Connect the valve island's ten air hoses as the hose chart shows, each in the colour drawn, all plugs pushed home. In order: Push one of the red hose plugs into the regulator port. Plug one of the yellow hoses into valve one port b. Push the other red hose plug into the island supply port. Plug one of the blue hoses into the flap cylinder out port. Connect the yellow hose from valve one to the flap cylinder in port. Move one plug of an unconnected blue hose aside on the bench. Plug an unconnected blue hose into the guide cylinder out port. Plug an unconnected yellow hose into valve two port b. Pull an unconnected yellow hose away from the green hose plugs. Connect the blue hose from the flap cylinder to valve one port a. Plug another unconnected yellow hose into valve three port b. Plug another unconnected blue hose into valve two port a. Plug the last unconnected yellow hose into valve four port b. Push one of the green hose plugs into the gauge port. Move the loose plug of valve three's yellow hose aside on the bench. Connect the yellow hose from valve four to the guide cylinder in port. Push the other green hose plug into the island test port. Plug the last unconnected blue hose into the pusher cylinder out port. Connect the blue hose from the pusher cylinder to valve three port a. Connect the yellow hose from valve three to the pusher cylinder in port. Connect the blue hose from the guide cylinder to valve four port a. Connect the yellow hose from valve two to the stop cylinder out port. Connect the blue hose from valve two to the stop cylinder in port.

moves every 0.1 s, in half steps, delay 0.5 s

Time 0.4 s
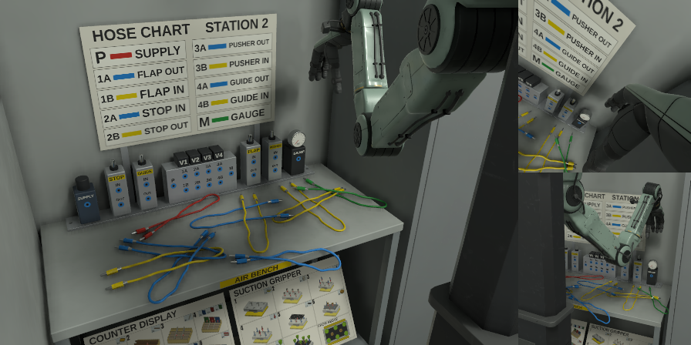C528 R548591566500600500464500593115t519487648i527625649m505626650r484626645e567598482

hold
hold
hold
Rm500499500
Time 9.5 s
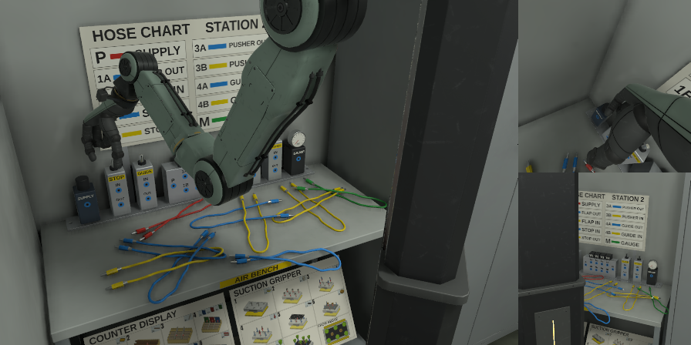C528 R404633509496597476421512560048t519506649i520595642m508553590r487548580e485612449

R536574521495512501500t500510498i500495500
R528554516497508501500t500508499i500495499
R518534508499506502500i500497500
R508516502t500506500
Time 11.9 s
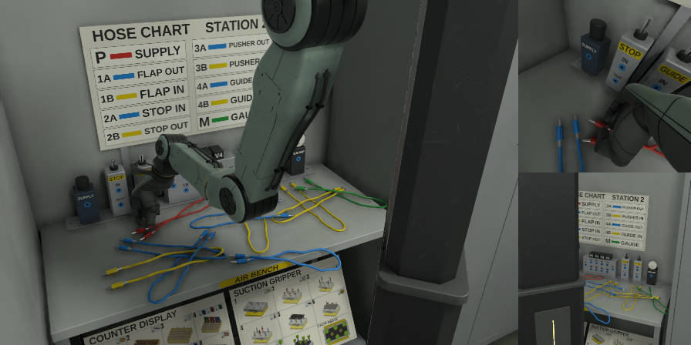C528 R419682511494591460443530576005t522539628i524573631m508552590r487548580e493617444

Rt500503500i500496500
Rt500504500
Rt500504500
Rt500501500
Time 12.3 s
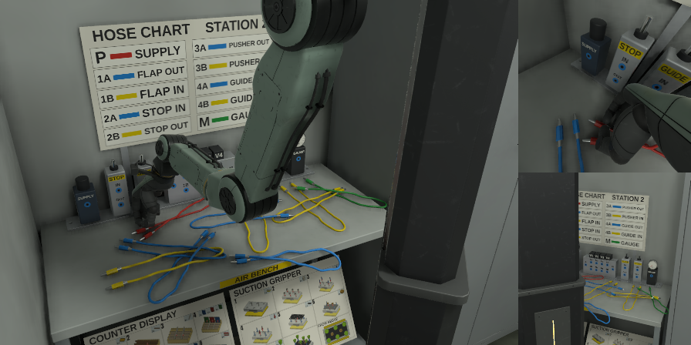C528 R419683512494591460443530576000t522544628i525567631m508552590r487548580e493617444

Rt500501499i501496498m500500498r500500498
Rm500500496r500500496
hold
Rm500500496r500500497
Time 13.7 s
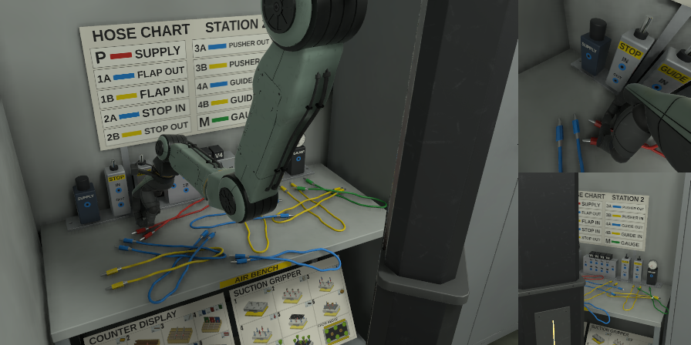C528 R419683511494591460443530576000t522547629i525562631m508553582r487549574e493617444

Rt502516491i503485490m500500497r500500497
Rt504523485i505479484m500500496r500500496
Rt503519488i504483488m500500496r500500496
Rt502515491i502488492m500500496r500500497
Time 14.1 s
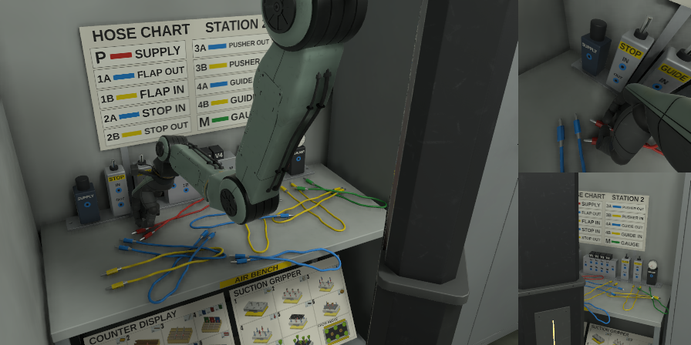C528 R418683511493591460443529577000t522546629i525565631m508552588r487548580e493617443

Rt502512493i502490494r500500497
Rt501505496i501497497m500499500r500500499
R500498500t500493500i499509501m500500505r500500504
Rt500485501i498517502m500498505r500500506
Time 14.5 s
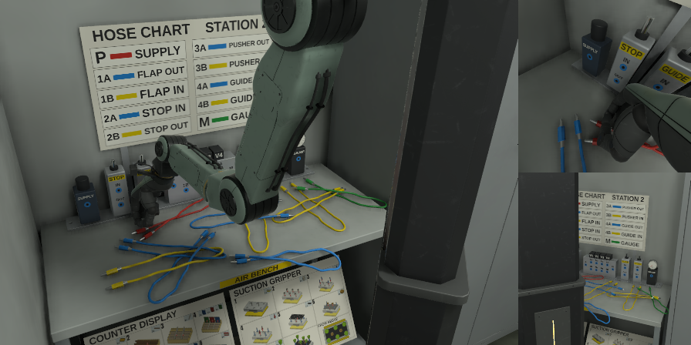C528 R418683511493591460443529577000t522549627i526562628m508553585r487548575e493617443

Rt500485502i498516502m499501506r500500505
hold
R500498500t500497501i500502501m500501502r500500501
R500490500
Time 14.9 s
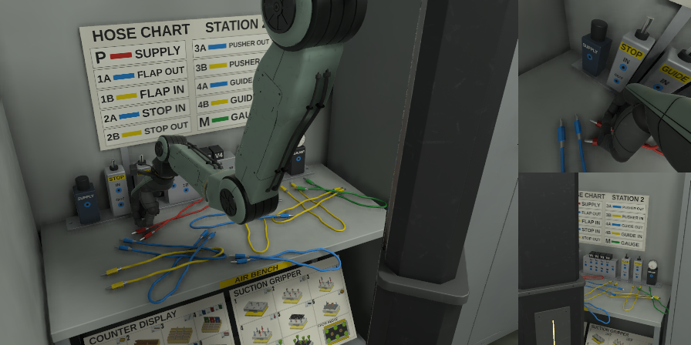C528 R418683511493591460443529577000t522548626i526564628m508552584r487548574e493617443

R503480502t500501500i500499500
R512464507
R518454513i499499500
R521458516
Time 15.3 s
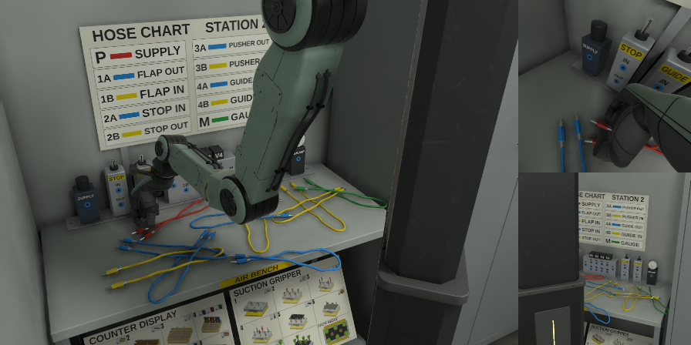C528 R418682511493591460443529577013t522534628i524580631m508553590r487548579e493617443

R518472513t500501500i500499500
R511486509
hold
Ri500499500
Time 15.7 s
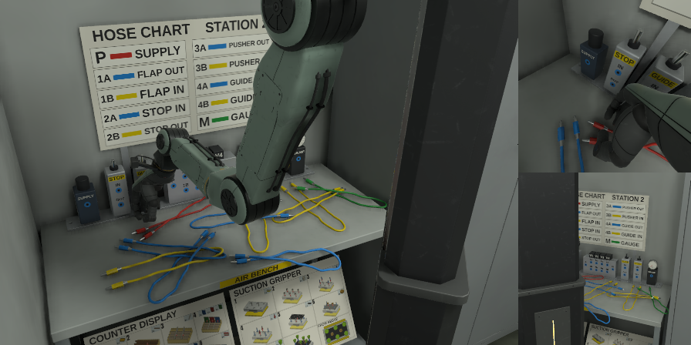C528 R420675512493592461443529577012t522534628i524579631m508552590r487548580e494617443

hold
Ri500498500
R500504500500500504500t500504500i500496500
R501508503499500511500t501506498i501494497m500500498r500500499
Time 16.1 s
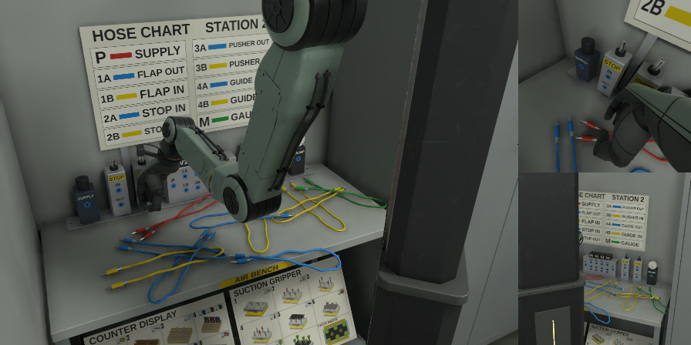C528 R423671515493591460443529577011t522535629i524578631m508552590r487548580e495617444

R500514504498500515500t500500501i500499500m499500500r500500501
R501516505499500518500t500499500i500499500m500500501r500500501
R502516504500500516500t500505497i501493497m500500499r500500498
R501512503500500512500t500499500i500500501m500501500r500500499
Rt500500501i500502501m500500501
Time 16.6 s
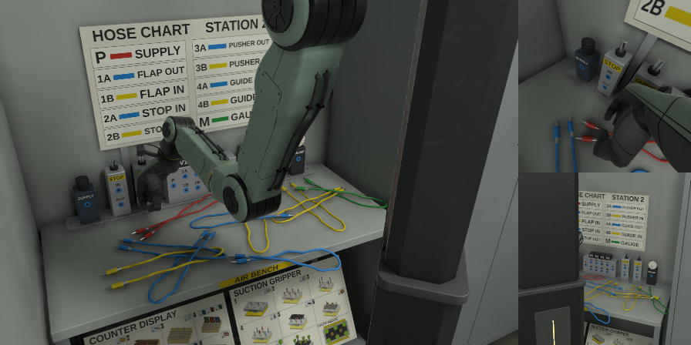C528 R423672514491591460442528576007t522537629i524575631m508552590r487548580e495617444

Rm500500501r500500501
R500500500r500500501
hold
R498502499
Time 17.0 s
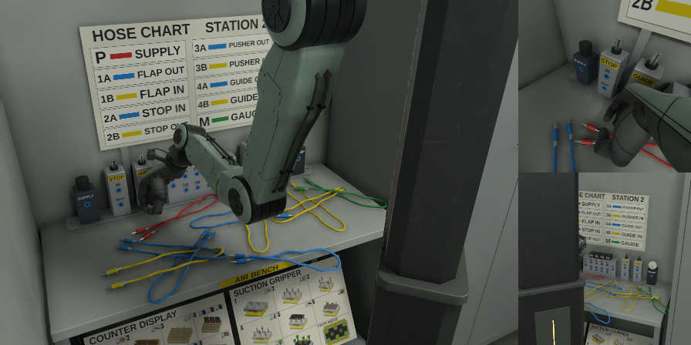C528 R423675516481589459439522576001t523541627i525569628m508552589r487548579e498618443

R491510495
R485520489
R479530484500502500500
R479536481
R484532484
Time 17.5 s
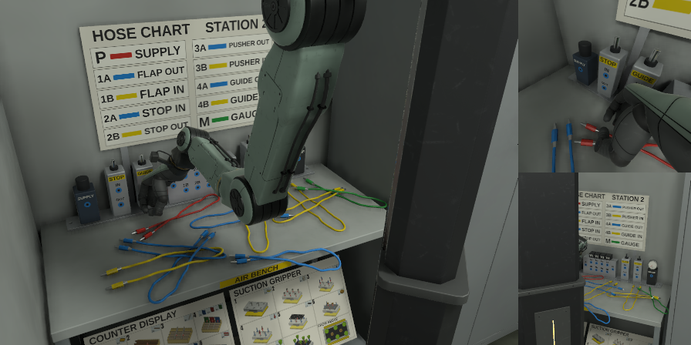C528 R423675516479589459439521576005t522539629i524573630m508552590r487548580e498618443

R491526492
R497520498
R500514500
hold
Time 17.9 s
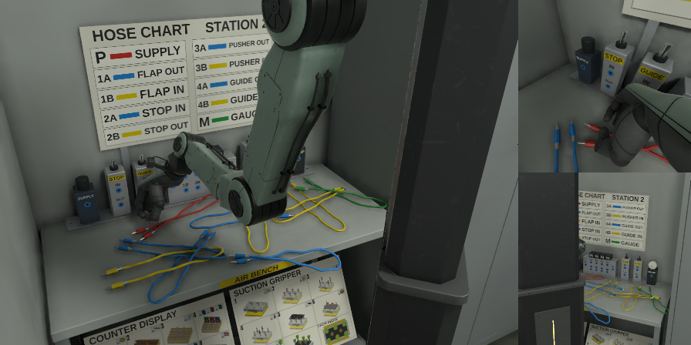C528 R419681513479589459439521576005t523539629i524573630m508552590r487548580e497618442

hold
Rt500502500i500499501
Rt500505500i500496501
R500504500i500495500
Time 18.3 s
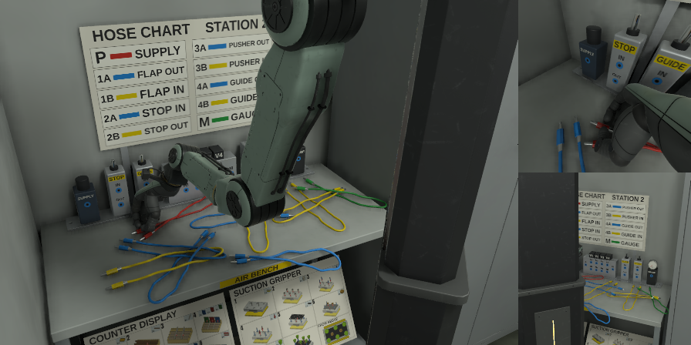C528 R417686511479589459439521577004t522539629i524573630m508552590r487548580e496618442

Rt500504500i500495500
Rt500502498i500496498
Rm500500498r500500498
Rt500504498i501496498
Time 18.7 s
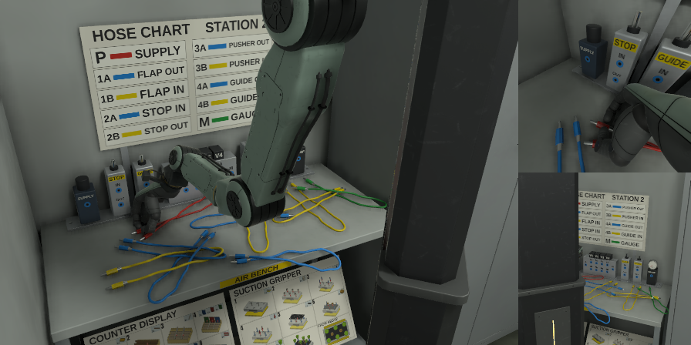C528 R417686512479589460439520577003t523540629i524572631m508552590r487548580e496618442

Ri501496498m500500497r500500497
Rt501506498i501495498
hold
Rt501506497i501494497m500500498r500501499
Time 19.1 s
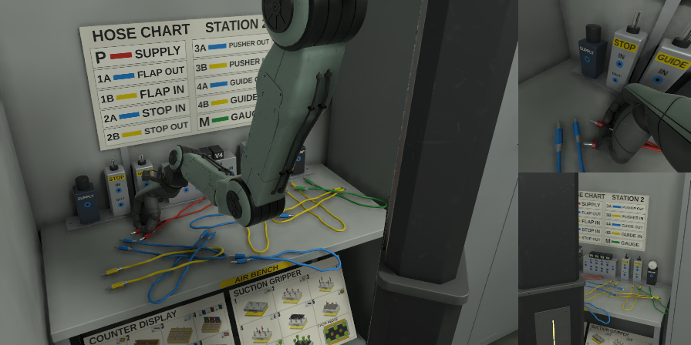C528 R417686512479589460439520577000t522543629i524569631m508552589r487548580e496618442

R501502498
R501494498t501508497i501493497r500501499
R498484496501502498500i501492496m500500499r500500499
R488466498501510498500t501509496m500500499r500500498
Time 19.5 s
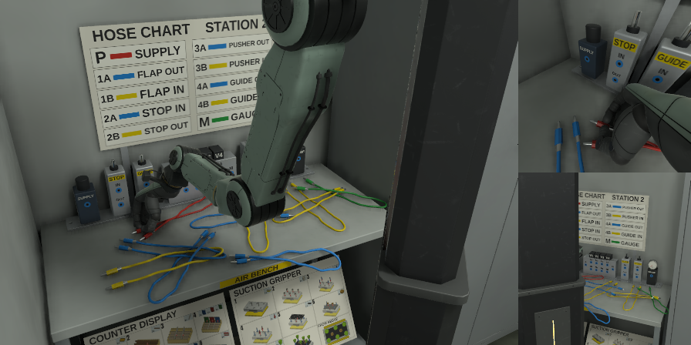C528 R417687512479589460439520577000t522543628i525569631m508552586r487548576e496618442

R478454494499520497500t501510495i502490495m500500497r500500497
R471456490498532496500m500500497r500501497
R465464489497544494500t501511495i502489494m500500497
R467474490497550494500
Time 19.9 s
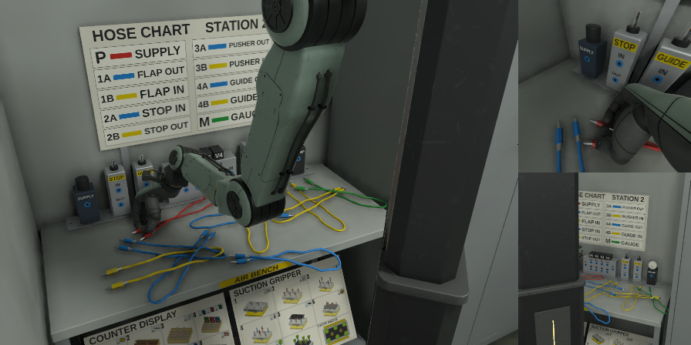C528 R417686511479589460439521577000t523543629i524569631m508552585r487549575e497618441

R471484490497552494500t501512494i502488493
R475492491496552495500
R477494492496552495500t502513493i503487492m500500501
R480496491494554494500
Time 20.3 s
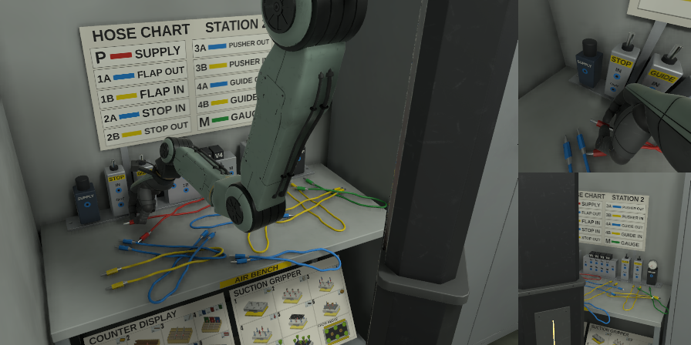C528 R413678510475589463452522585000t523543629i524569631m508553582r487550572e496619438

R477496492493558496500t502514493i503486492
R475496491493560496500
R475496491493560496500t502515492i502485491
R475496491492562498500
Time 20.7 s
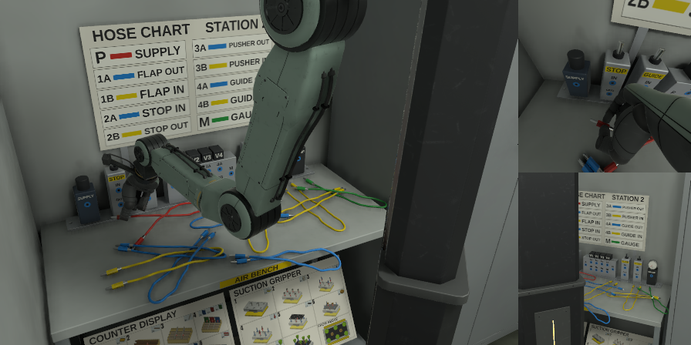C528 R405673509465590473494526596000t522544629i524569631m508553580r487550572e492619434

R474496490492562498500t502515491i501484490m500500499
R469494489492562498500
R462490490493558500500t503516491i501483489
R454488492493552500500
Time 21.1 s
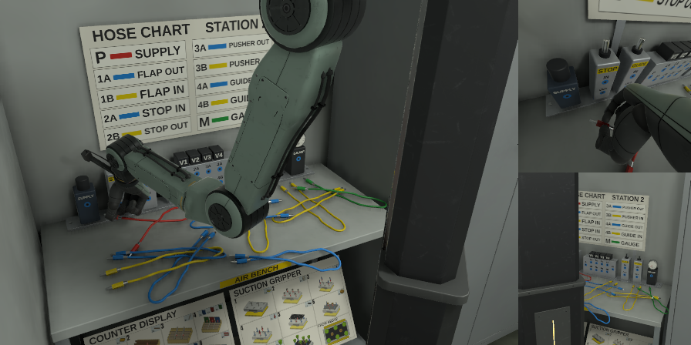C528 R400673507458590486537531588000t523544629i526569631m508553581r487550572e484617435

R455494502495538501500t503518490i504482488r500500499
R461500512496522500500
R476504518497512501500t503519489i504481487m500501499
R487502518
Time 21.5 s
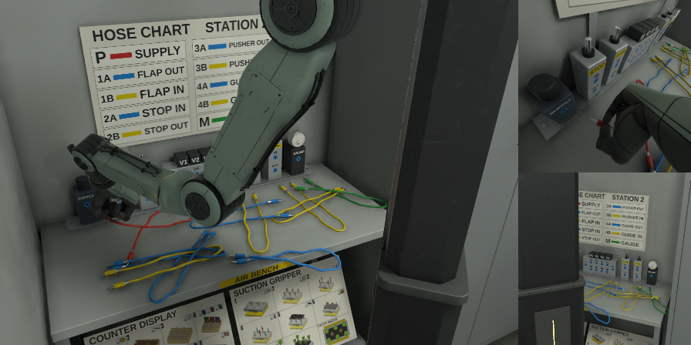C528 R394671506456590502573534559000t522544629i524569631m508553580r487550572e471610438

R497502510i504480487m500500499r500500499
R500500504t503520488i504479486m500500499
Rt503518490i503482488m500500498r500501498
R500500500t503513493i503485491m500501497r500501497
